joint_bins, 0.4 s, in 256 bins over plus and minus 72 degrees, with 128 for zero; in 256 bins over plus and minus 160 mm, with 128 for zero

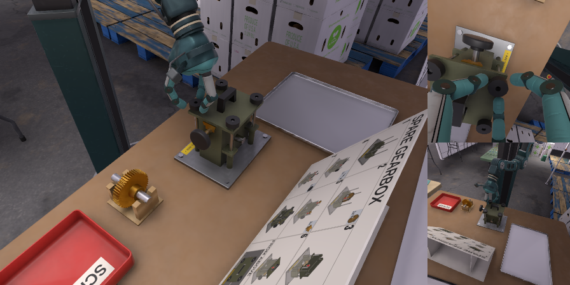R joints 76 1 102 11 -65 163, 187 -358 168, 0 0 -100, -49 87 0, 39, tips 0 -27 152, 24 14 152, -24 14 153. Torso joints 839. Base. Camera 120 -893 571, 14 69 -70, 98 -19 1

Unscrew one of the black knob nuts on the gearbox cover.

127 127 128 125 130 133 60 128 130 128 125 126 128 130 127 128 128 128 128 128
